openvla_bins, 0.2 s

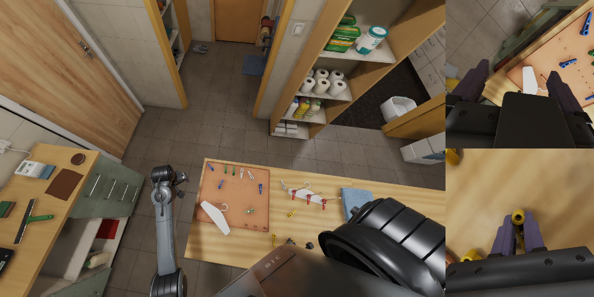R 401 551 872, 27 12 95, 71 64 -29, 18. L -232 186 767, 0 41 91, 86 -46 21, 94. Base. Camera 1042, 0 -41 -91

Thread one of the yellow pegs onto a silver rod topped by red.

130 122 120 128 128 128 24 128 128 128 128 128 128 255 128 128 128
